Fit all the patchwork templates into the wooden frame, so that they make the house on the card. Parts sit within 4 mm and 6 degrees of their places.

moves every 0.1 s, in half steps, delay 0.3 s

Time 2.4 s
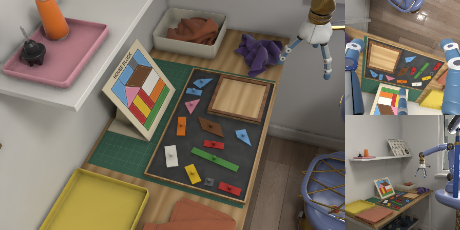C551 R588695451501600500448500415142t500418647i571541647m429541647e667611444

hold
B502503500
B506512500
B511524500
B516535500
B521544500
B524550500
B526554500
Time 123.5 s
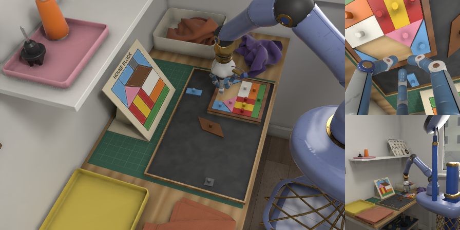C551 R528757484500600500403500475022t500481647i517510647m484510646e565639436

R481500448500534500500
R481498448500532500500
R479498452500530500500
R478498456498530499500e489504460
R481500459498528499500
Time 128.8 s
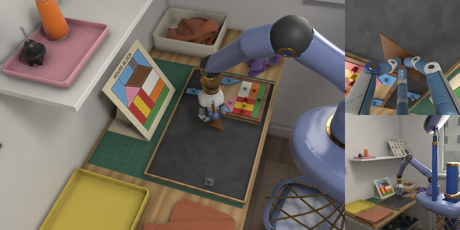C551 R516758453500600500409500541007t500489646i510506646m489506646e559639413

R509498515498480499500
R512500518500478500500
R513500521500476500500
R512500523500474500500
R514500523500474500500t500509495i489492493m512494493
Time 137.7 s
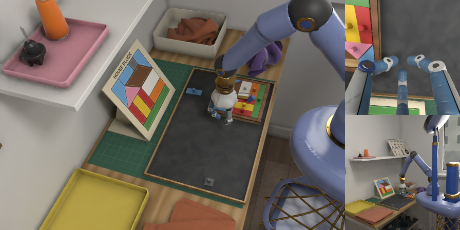C551 R525757445501600500428501431021t500482647i516509647m484509647e569630419

R476500414499526502500e496506442
R477500416498524499500e496508442
R477498423498522499500
R474498428500522500500
R476498433499522502500
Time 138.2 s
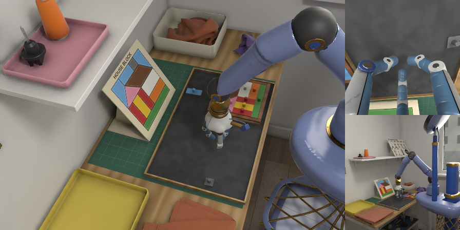C551 R518757421501600500413501451021t500482647i516509647m484509647e567632403

R484500436499520502500
R486502442500516500500
R485504448500514500500
R486506457498512499500
R488506467497510501500
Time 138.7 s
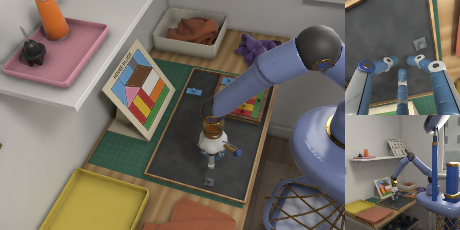C551 R513757403501600500405501469021t500482647i516509647m484509647e567635392

R492506477499508502500
R497504486
R498500495500502500500
R498500499
R500500500
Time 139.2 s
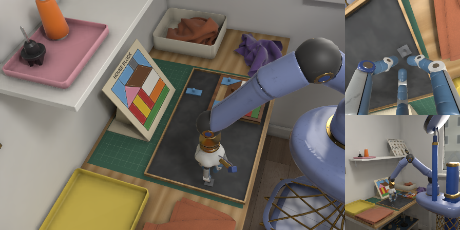C551 R510759394500600500403500477021t500482647i516509647m484509647e566637387

hold
hold
R500504500
R500510500
R498518499
R498524499
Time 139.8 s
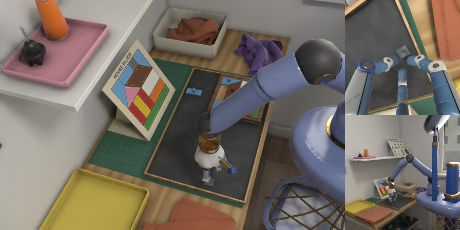C551 R510759394501600500402500478021t500482647i516509647m484509647e566638387

R499528502
R500528500
R500528500
R500526500
R500518500
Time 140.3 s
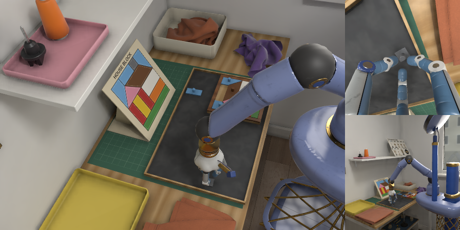C551 R509765394501600500402501478021t500482647i516509647m484509647e562642386

R502512501
hold
hold
hold
Rt500505500i496497500m504497500
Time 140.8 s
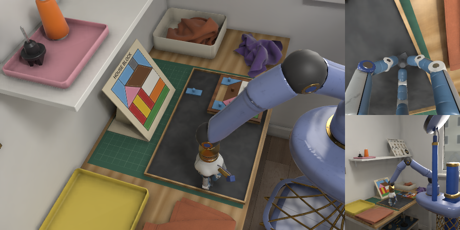C551 R510770394501600500402501478021t500482647i516509647m484509647e560644387

hold
Rt500505500i496497500m504497500
Rt500505500i495497500m505498500
Rt500505500i495498500m505498500
Rt500501499i498499499m501499499
Rt500505496i493496495m507496495
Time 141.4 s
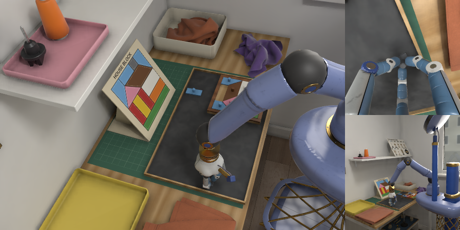C551 R510770394501600500402501478011t500487647i512507647m488507647e560644387

Rt500510494i487492491m513492491
Rt500513493i483490489m517491489
Ri484491490m516491490
hold
hold
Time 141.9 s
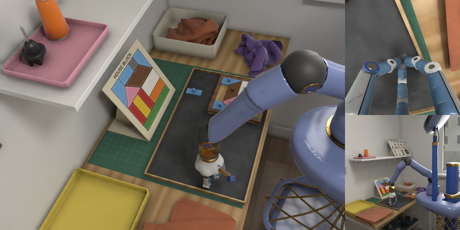C551 R510770394501600500402501478007t500489646i510506646m489506646e560644387

R500492500
R500484500e509492495
R500474500e513486495
R499466502e516482498
R500462504
R502460510
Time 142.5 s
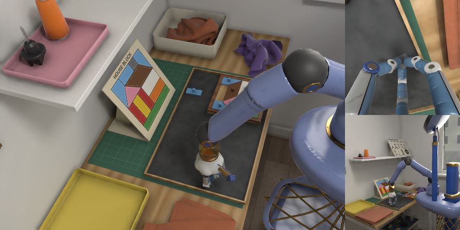C551 R510768394500600500402500478007t500489646i510506646m489505646e562642386

R505468519
R505478528
R508488538
R511496546
R513498556
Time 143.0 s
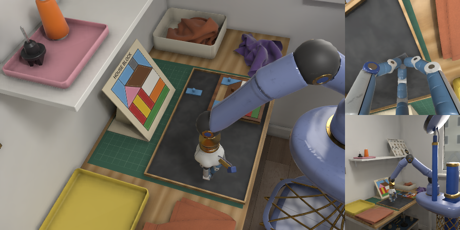C551 R510758397500600500402500478007t500489646i510506646m489505646e566637389

R513498562500502500500
R517500568
R517502572
R518500580
R518498586500502500500e497498538
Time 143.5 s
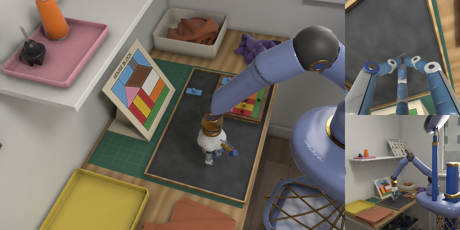C551 R513757412500600499402500479007t500489646i510506646m489505646e566634397

R518498586
R519498584503502499500
R518498590
R517502592
R518502590500502500500
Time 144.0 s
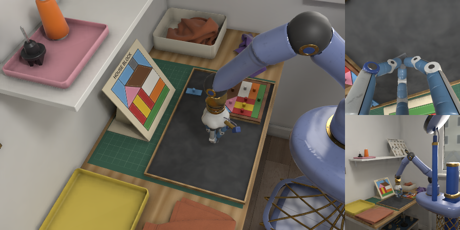C551 R518757434500600499402500480007t500489646i510506646m489505646e565633409

R520500591
R519500588
R518500586
R517500583500502500500m516492491
R517498581e498514540
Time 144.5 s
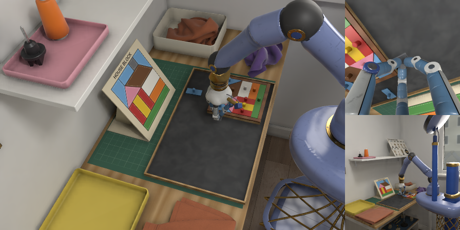C551 R524758459501600500402500481007t500489646i510506646m489505646e565635424

R517498577502502501500e498514536
R517498572e501514539
R516498570e501516538
R515500563
R511500555500502500500
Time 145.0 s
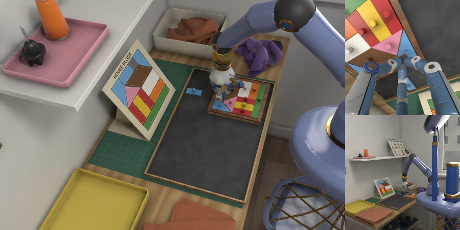C551 R528757481500600500402500482007t500489646i510506646m490506646e564639436

R510500548
R508504538
R506508527
R506516518
R502522510
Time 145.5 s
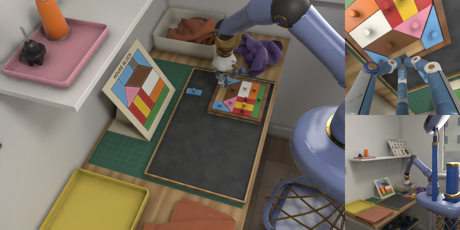C551 R531758497501600499401501483007t500489646i510506646m490506646e565643444

R501524503502500501500
R500522500
R500516500
R499512502
hold
